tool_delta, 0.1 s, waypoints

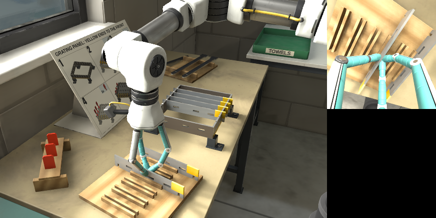R -40 525 611, 0 100 0, 55 0 83, 0, tips 0 -7 198, 1 4 198, -3 4 197. Base. Camera 569, 0 49 87, 100 0 0

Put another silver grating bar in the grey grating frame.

R500500497500500499552t500530485i466477477m532479479 B500500500
